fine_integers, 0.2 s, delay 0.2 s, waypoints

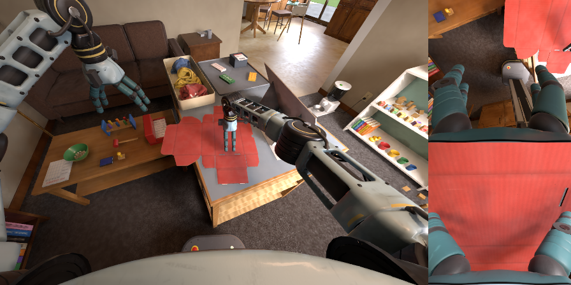R 603 -99 835, -1 0 -100, -100 2 1, 112, tips 19 -94 113, 19 95 113, -19 95 113, -19 -94 113. L 506 261 1131, 0 0 -100, 0 -100 0, 112, tips 19 66 131, 19 -66 131, -19 -66 131, -19 66 131. Base. Head -3 53. Camera 130 -2 1415, 60 -3 -80, -5 -100 0
60271,-9938,83476,21962,-22372,-81,11170,1859,-9446,11295,1857,9468,11281,-1857,9472,11277,-1857,-9449,11295,50646,26104,113144,31410,-1,-30,11170,1857,6611,13104,1857,-6611,13102,-1857,-6611,13103,-1857,6615,13100,0,0,0,-506,9188

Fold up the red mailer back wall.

60384,-9922,81702,21907,-22529,22,11170,1859,-9452,11291,1857,9477,11250,-1857,9483,11248,-1857,-9486,11247,50653,26080,113142,31413,0,-18,11170,1857,6611,13104,1857,-6611,13102,-1857,-6611,13103,-1857,6615,13101,11,26,-1,-338,9162
